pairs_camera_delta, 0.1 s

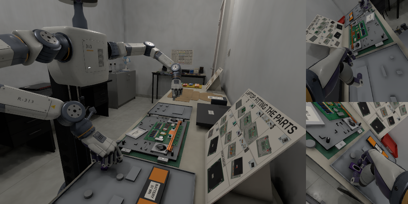R -169 228 540, -6 95 31, 99 9 -8, 17, tips 17 24 106, 17 70 108, 6 43 74, -10 40 66, -21 39 59. L 143 -19 1038, -3 95 30, 7 -30 95, 34, tips 15 -13 109, 15 -80 110, 6 -44 75, -10 -40 66, -21 -39 60. Base. Camera 380, 3 -95 -30

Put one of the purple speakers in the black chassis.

R: position x=+0 y=+2 z=+1 grip=+1 thumb thumb_x=+0 thumb_y=+0 thumb_z=+0 index index_x=+0 index_y=+0 index_z=+0 middle middle_x=+0 middle_y=+0 middle_z=-1 ring ring_x=+0 ring_y=+1 ring_z=-1 little little_x=+0 little_y=+0 little_z=+0 | L: position x=+0 y=+0 z=+0 grip=-1 thumb thumb_x=+0 thumb_y=+0 thumb_z=+0 index index_x=+0 index_y=+0 index_z=-1 middle middle_x=+0 middle_y=+0 middle_z=+0 ring ring_x=+0 ring_y=+0 ring_z=+0 little little_x=+0 little_y=+0 little_z=+1
